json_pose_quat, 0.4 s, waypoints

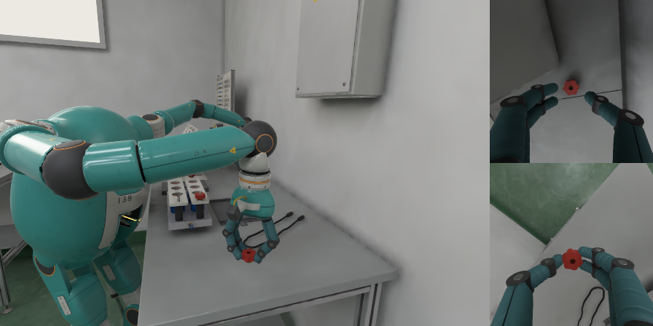R 598 -207 94, -4 2 -100, -98 18 4, 21, tips 0 -20 145, 12 18 146, -12 19 146. L 293 742 57, -8 2 -100, 94 34 -7, 40, tips 0 29 145, 12 -28 146, -12 -28 146. Base. Camera 717 -669 390, -27 94 -22, 96 28 2
{"right": {"position": [0.598, -0.207, 0.094], "rotation": [0.009, 0.638, -0.769, -0.019], "gripper": 0.021, "thumb": [0.000, -0.020, 0.145], "index": [0.012, 0.018, 0.146], "middle": [-0.012, 0.019, 0.146]}, "left": {"position": [0.293, 0.742, 0.057], "rotation": [0.040, -0.576, -0.816, 0.016], "gripper": 0.040, "thumb": [0.000, 0.029, 0.145], "index": [0.012, -0.028, 0.146], "middle": [-0.012, -0.028, 0.146]}, "base": [0.000, 0.000, 0.000]}

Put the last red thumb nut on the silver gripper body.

{"right": {"position": [0.599, -0.208, 0.094], "gripper": 0.007, "thumb": [0.000, -0.005, 0.139], "index": [0.012, 0.007, 0.142], "middle": [-0.012, 0.006, 0.141]}, "left": {"position": [0.289, 0.741, 0.025], "thumb": [0.000, 0.028, 0.146], "index": [0.012, -0.027, 0.146]}}
